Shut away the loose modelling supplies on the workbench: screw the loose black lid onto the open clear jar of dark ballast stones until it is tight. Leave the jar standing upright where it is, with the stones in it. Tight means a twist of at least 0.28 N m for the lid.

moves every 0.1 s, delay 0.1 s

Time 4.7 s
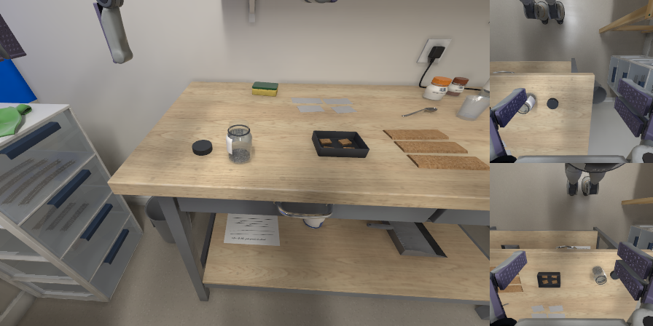C539 R526499287500600500400500506120e578473257 L452511311500600500400500506120e410480265

hold
R500504503499504503500 L501502502500498500500
R499510508497510507500 L504505506500494500500
R499514512495514511500e517513510 L506509511500490500500
R498515514495515513500e520517514 L507511514500488500500
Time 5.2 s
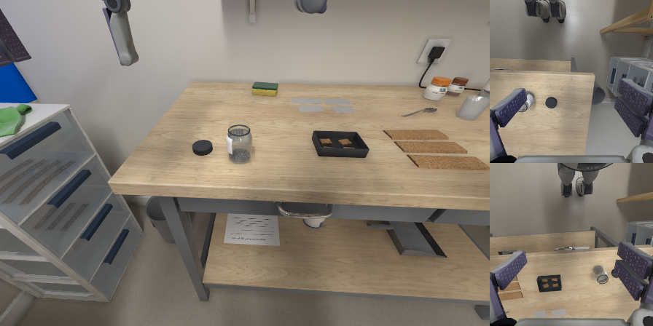C539 R525502289492600497402492517120e581475259 L453513313500600500400500498120e412480267

R497515514496515513500e521517511 L507512515500487500500
R497515514496516513500 L508511515500487500500
R498516514495516513500e521517506 L508511515500487500500
R499515514495516513500e522521508 L508511515501487500500
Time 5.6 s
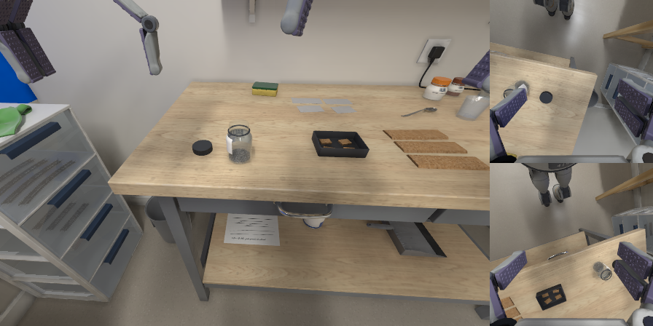C539 R524509295473596494411477539120e590482262 L457518320500600499402500480120e416480270

R499515514495516513500e522521506 L508511514501487500500
R499514513495515513500 L508511514501487500497
R499514513496515512500 L508510514501487500500
R499515513496516512496 L508511515500487500494
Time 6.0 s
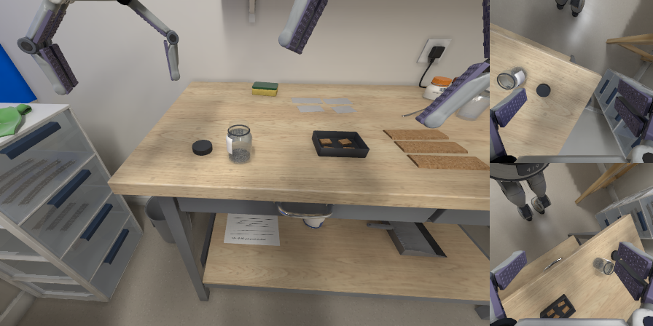C539 R524515300456589496427466559120e598490264 L460522325500600500408499462120e420481274

R498515514495516513500 L508511515500487500500
R498515514495516513494 L508511514501487500496
R498516514495515513504 L507511514501487500500
R498515513496516512508 L507511514501487499500
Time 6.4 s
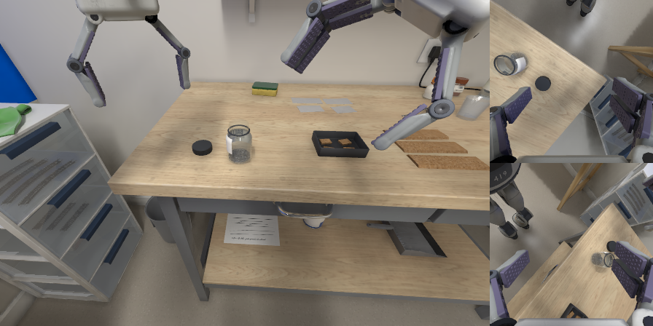C539 R523521306440580502449460576114e605496262 L463527331499600500416499445110e425481277

R499515514496516512500 L507511515500487499497
R499515514496516513500 L508511515501487500494
R498516514495515513500e515519495 L508511515501487500500
R497516513495516513496e513518495 L508511514501487500497
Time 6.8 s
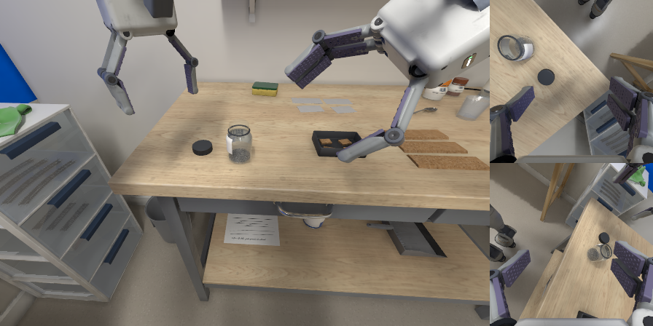C539 R522528312428569511474459587113e611503259 L466531337500600500428500431104e430483281

R497515513496516512500e512516494 L507512515500487500500
R497514512496516512500 L507512515500487500497
R497514513496516513500 L508510515501487500500
R497516513495516513496 L508511514501486500497
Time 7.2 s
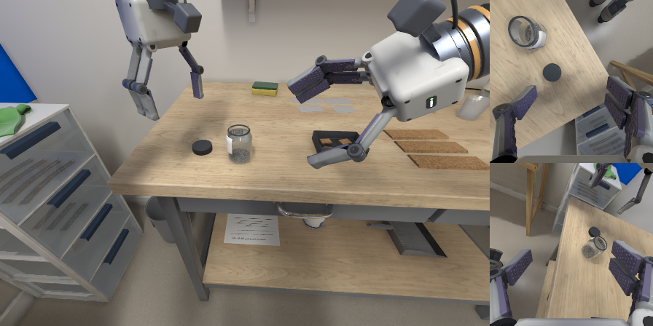C539 R520534317421557524502463593109e615508257 L469536343500600499442500418098e436486285

R496516513495516512500 L508512514500487500500
R496515513496516512500 L508513514500487500496
R495516512496516512500 L507515513501487500500e509512510
R495518511496516512496 L505515512501487500500e506511509
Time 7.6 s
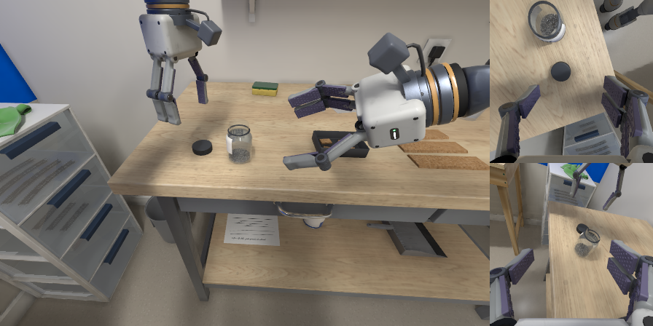C539 R519540322419545539529472592105e616509256 L472541349500600499459499409090e441490289

R493518510496515512500 L505516510501487500497
R492514509496515513500 L505516508501487500500
R493517509495516513500e473466512 L503521505500487500500
R494515511495516512500e474477516 L501518504500487500500
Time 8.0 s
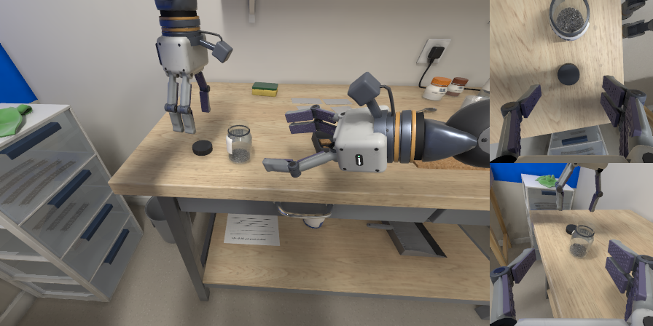C539 R515547326422533553551486585101e609499259 L474549352500600499477499403088e444495293

R494516511495516511500e477489521 L501516502500489500500
R494517510496515510500e478496524 L500515500500491500500
R495512507497512507500 L499508500501494500500
L499505500
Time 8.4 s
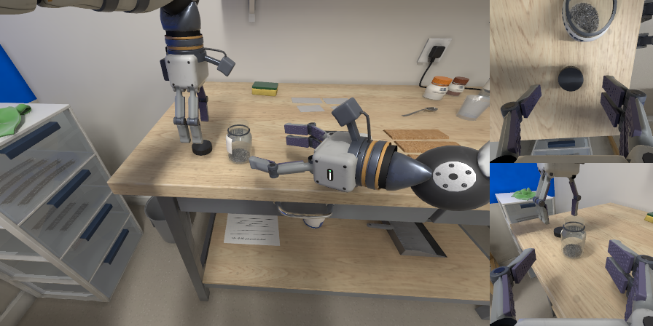C539 R513553330430526566569499573101e601496267 L474554352500600499490499400087e443495293

R499501500500502501500 L500501500
hold
hold
R494503507 L501505500
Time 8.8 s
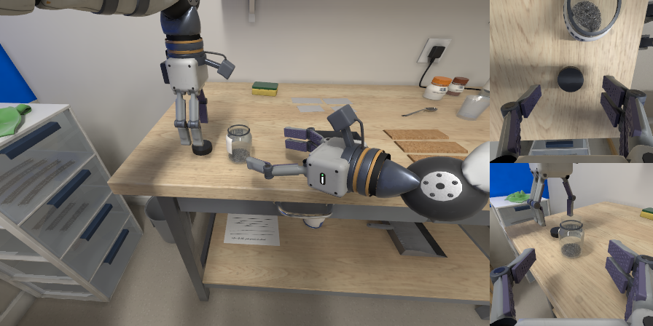C539 R513553330431526568570500571101e600496268 L474554353500600500491500400087e443495293

R487507514500499500496 L501511500500500500496
R479511521 L501515500
R474513525500500500487 L500515501500500500487
R473513525500500500500 L500514500
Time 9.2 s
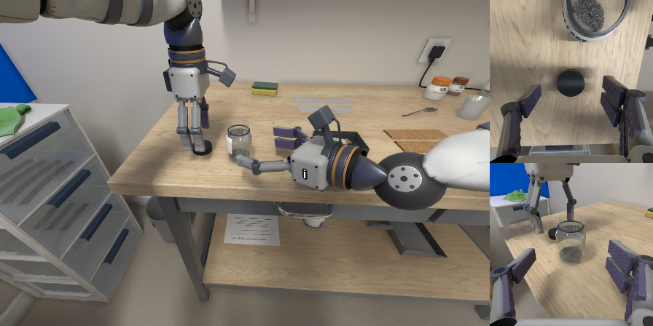C539 R505557338430526567569500572090e592499277 L475560352500600500490500400087e443496294

R477511521500500500491 L500512500500500499480
R482508517 L501510500
R487506512 L501508500
R492503507 L501505500
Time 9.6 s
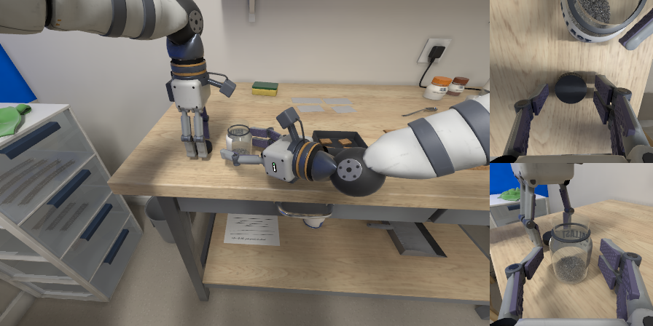C539 R497561345430526567569500572082e584503284 L475564353500600500491500400068e442497294

R497501502
hold
hold
hold
R500500500500500500460 L500500501500500500460
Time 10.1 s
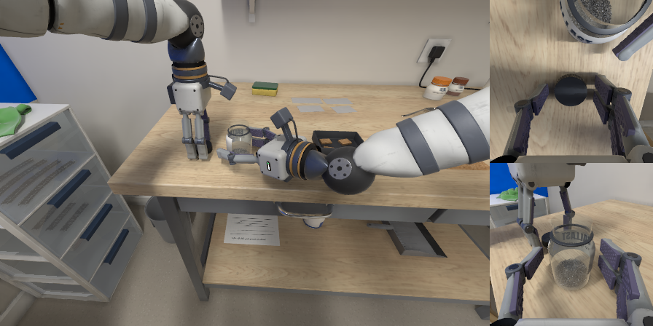C539 R497561346430526567569500572081e583503285 L475564353500600500490500400068e442498294

R500500500500500500460 L500500500500500500460
R500500500500500500460 L500500500500500500460
hold
R500500500500500500460 L500500500500500500460
R500500500500500500460 L500500500500500500490
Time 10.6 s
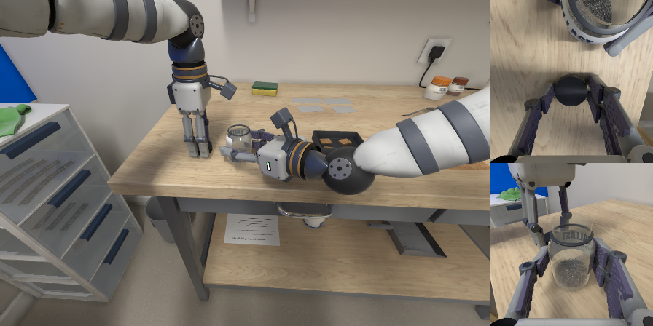C539 R497561346430526567569500572053e583503285 L475564353500600500491500400045e442498294

R500500500500500500490 L500500500500500500490
R500500500500500500490 L500500500500500500490
R500500500500500500490
hold
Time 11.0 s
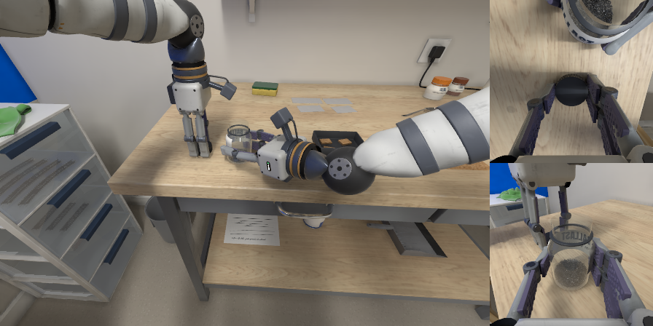C539 R497561346430526567569500572053e583503285 L475564353500600500491500400045e442498294

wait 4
L500492500500499500500
L500482500500497500500
L502471500500493500500
L505465498500489500500
L510459496500485501500
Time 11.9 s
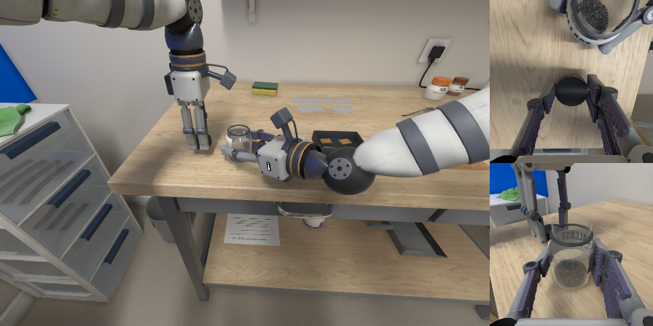C539 R497561346430526567569500572053e583503285 L475556353501600500497500400045e444494292

L516459494500484501500e519494495
Re498498500 L525466493500484500500e523498497
L533477491500484500500
L535488490500486500500
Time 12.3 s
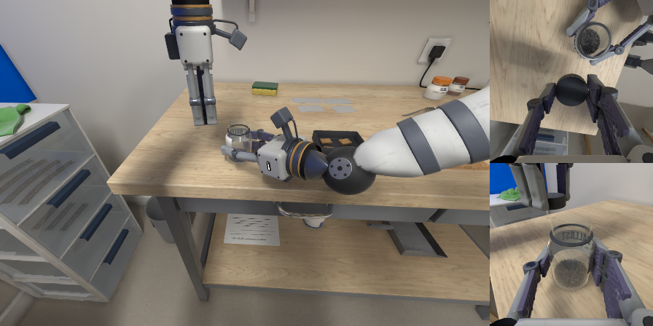C539 R497561345430526567569500572053e583502284 L483540350500600500519500402045e453492290

L533499489500488500500
L526503492500491500500
L519503494500493500500
L511502497
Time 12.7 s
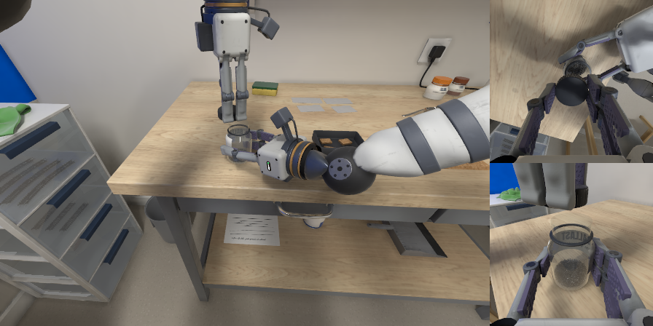C539 R497561345430526567569500572053e583502284 L495539346499600501535501406045e461493289

hold
hold
hold
L500502499499500499500
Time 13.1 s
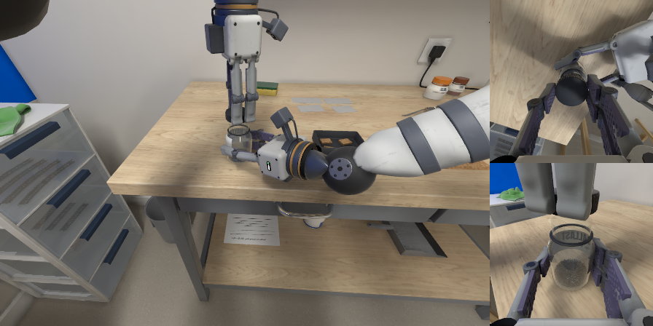C539 R497561345430526567569500572053e583502284 L497540346500600501537501407045e462493289

L501505498
L501506498
L500505499
L499506499
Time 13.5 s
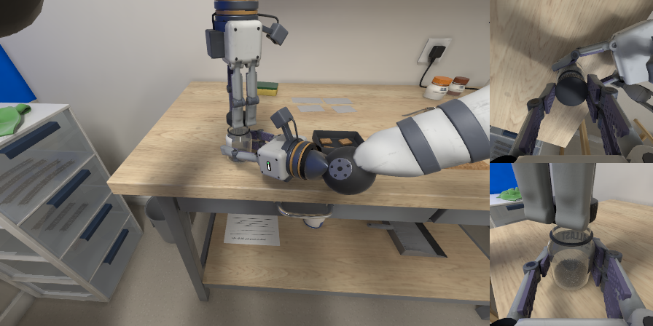C539 R497561345430526567569500572053e583502284 L497542345500600500537500407045e461492289

L499508499
hold
L500506500
hold
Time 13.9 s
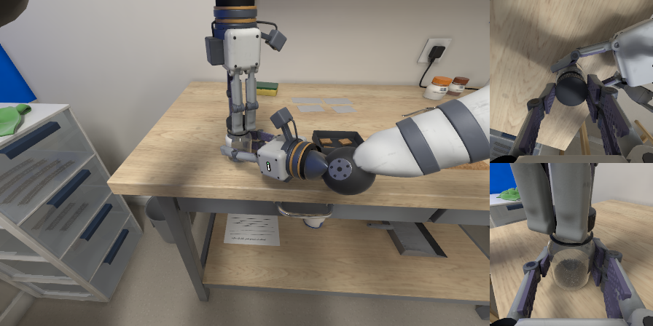C539 R497561345430526567569500572053e583502284 L497544345501600500537500407045e460492289

hold
hold
hold
hold
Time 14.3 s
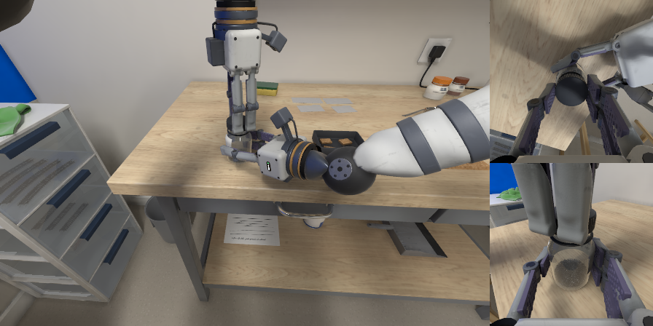C539 R497561345430526567569500572053e583502284 L497544345500600500537500407045e460492289

L499502499
L499504499500502500500
L499504499500514500500
R501500501 L500503499499528500500
L500503500499543500500
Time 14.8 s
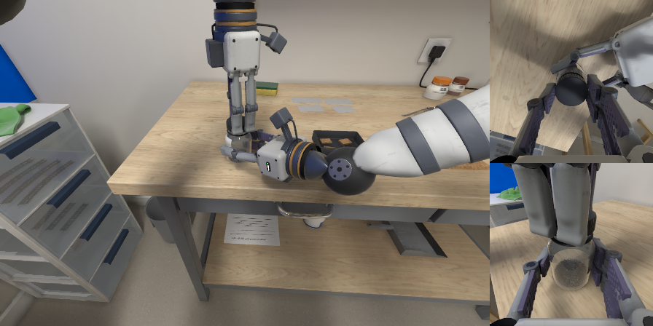C539 R496561345430526567569499572053e583502284 L497544345501600501525500403045e459492289

L499503500500553500500e493505506
L499503500500557500500e491506506
L499503500500559500500e492506506
L499503501500558500500e494506506
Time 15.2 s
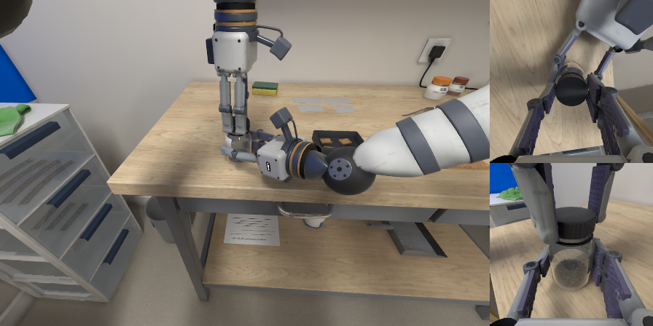C539 R497561345430526567569499572053e583502284 L497544345500600500454500411045e457494291

L499502501500558500500
L500502501500558500500
L500502501500559500500
L500502501500559499500
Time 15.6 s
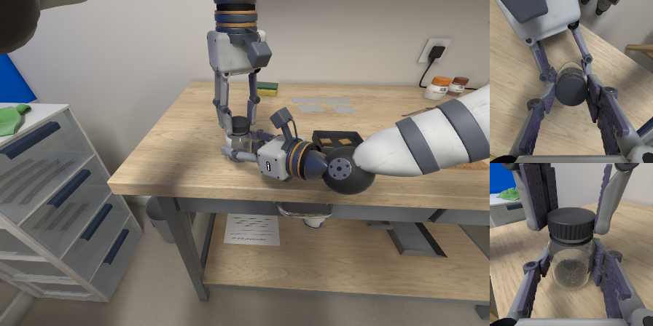C539 R497561346430526567569500572053e583502284 L497545345500600500404500472045e456496293

L500502501500560499500
L500502501500559499500e493507504
L500502501500559499500e493508505
L500502501500559499500e494506505
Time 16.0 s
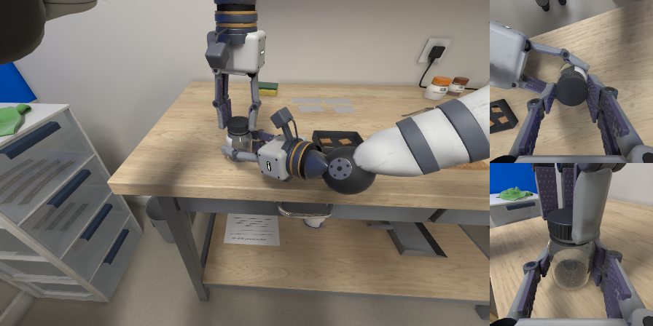C539 R497561346431526567569500572053e583502285 L497545345500600500414500552045e454498294

L500502500500559499500e496505504
L500501500500558499500e496505503
L501501500500558499500e497506503
L501501500500559499500e497505503
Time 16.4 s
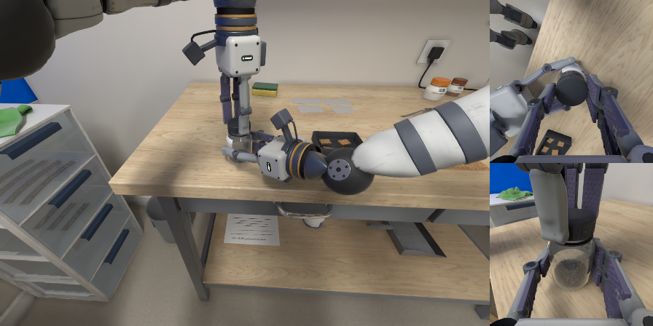C539 R497562346431526567570500572053e583503285 L497545345500600500480500598045e453500296

L501501499500558499500e497504503
L500501499500558499500e497504504
L500501500500557499500
L501501499500553500500
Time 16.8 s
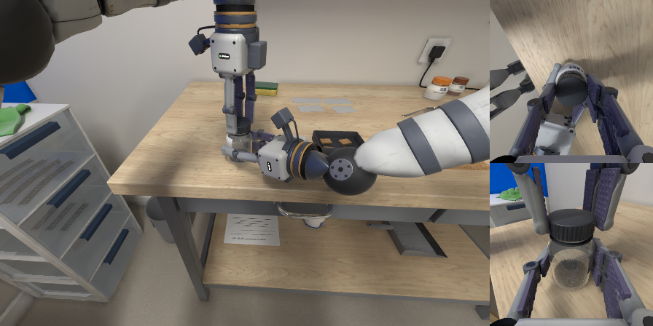C539 R497560345431526567569500572053e583502284 L497544345500600500558500582045e452501296

L501501499500546500500
L501501500499537500500
L500501500499530499500
L500501499499518499500
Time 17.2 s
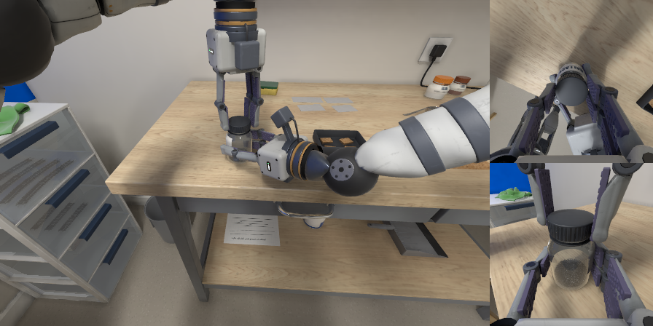C539 R497560345431526568570500571053e582501284 L497544345500600500593500536045e452502296

hold
hold
hold
R499500500499496501531 L500501499500504501523
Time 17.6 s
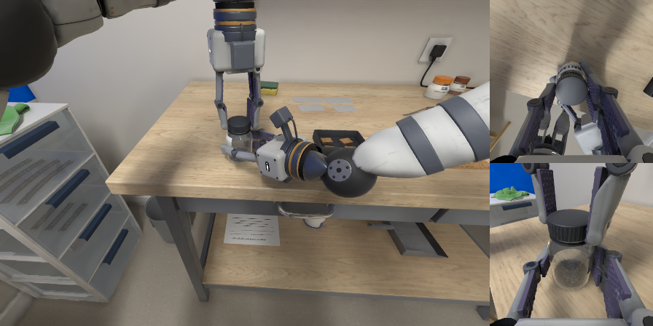C539 R497560345433526570572499570053e581500284 L497544344501600500596499529045e452502296

hold
hold
hold
hold
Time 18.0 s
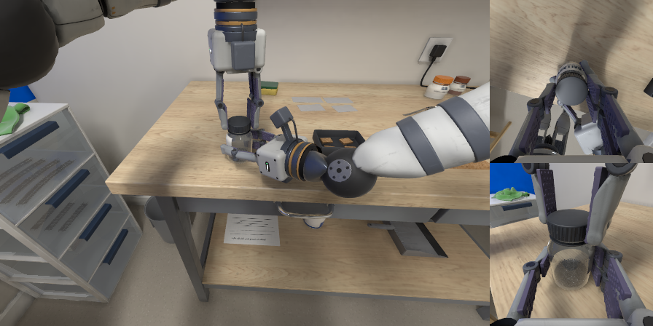C539 R497560345432526569571499571066e582501284 L497544344500600499596500527055e452502296

hold
hold
hold
R503499497 L499496500500499500500
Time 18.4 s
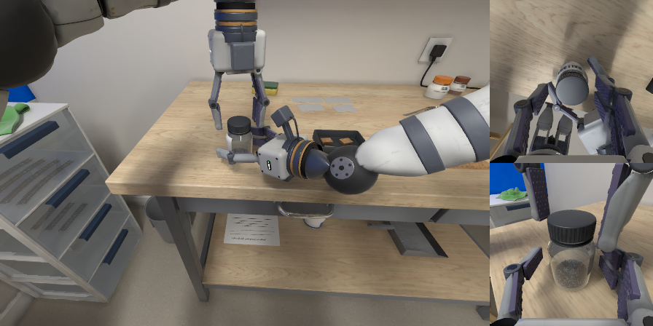C539 R497560345430526567569500572084e583501284 L497544344500600500597500525068e452502296

R509497491 L499490500500496500500
R517493484 L497481499500493500500
R523490478 L494475498500491500500
R527486474500500500506 L485477495500490500507
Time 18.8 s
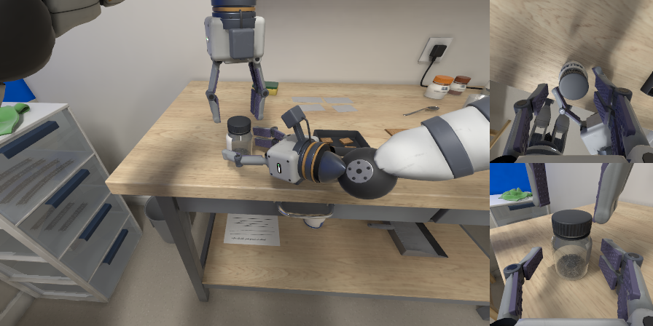C539 R503557339430526567569500572084e590499278 L496538344500600500594500533068e454499294

R528481472 L474484492500489500500
R525478475500500500513e533493464 L468492490500489500513
R521477480e531498465 L469494490499490500500
R517479485500499500503 L475495492499492500503
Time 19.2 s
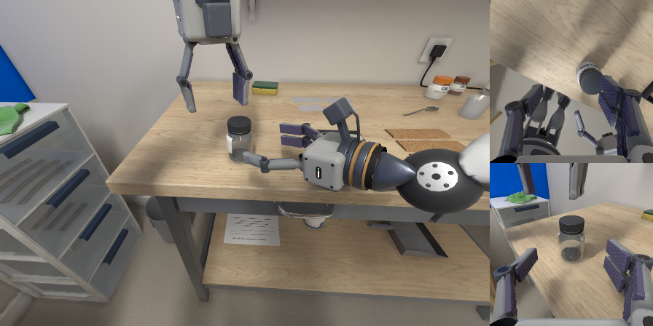C539 R513549329431525567570500572097e603496264 L484533340501600500588499547081e441494292

R513483489 L481497495499493500500
R508488493e510499483 L488498497
R503495497e505501493 L494499499500498500500
Re501501499
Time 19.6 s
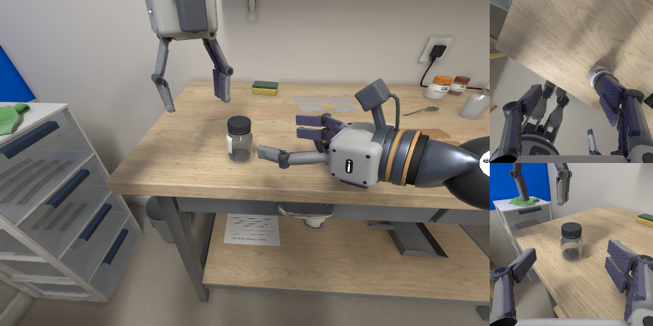C539 R517544325430525567569500572099e608496257 L479532339501600500585499553085e435493291

R500500500 L500500500
hold
hold
hold
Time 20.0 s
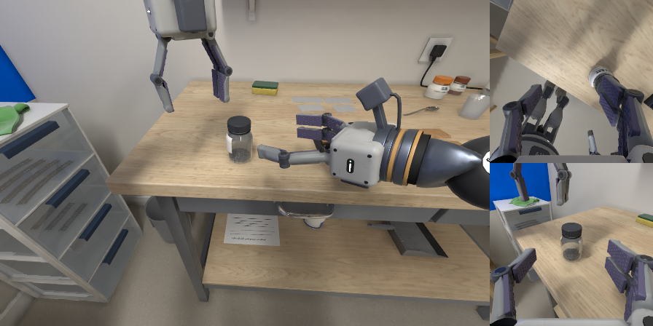C539 R517544325430525567569500572099e608496257 L479532339501600500585499553085e435493290

hold
hold
hold
hold
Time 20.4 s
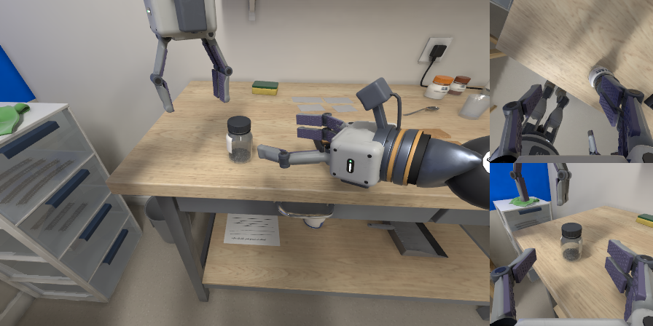C539 R517544325430525567569500572099e608496257 L479532339501600500585499553085e435493290

done
